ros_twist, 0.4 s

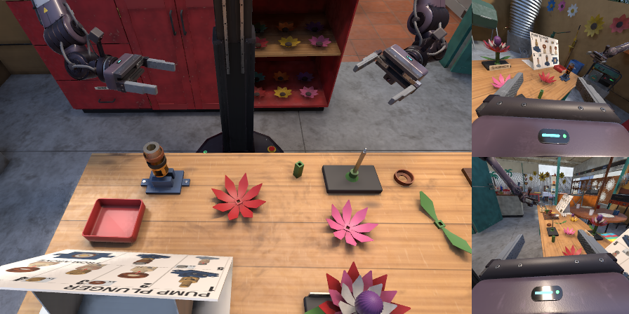R 345 -181 281, 22 97 -7, 97 -21 13, 110. L 366 350 252, 55 -83 -7, -80 -55 26, 110. Base. Camera 937 3 678, -64 -1 -77, 2 100 -4

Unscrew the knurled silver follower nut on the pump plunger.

right_twist: {linear: {x: -0.001, y: -0.004, z: 0.000}, angular: {x: 0.00, y: 0.00, z: 0.00}}
right_gripper: {position: 0.110}
left_twist: {linear: {x: -0.001, y: -0.004, z: 0.001}, angular: {x: 0.00, y: 0.00, z: 0.00}}
left_gripper: {position: 0.110}
cmd_vel: {linear: {x: 0.023, y: 0.029}, angular: {z: 0.102}}
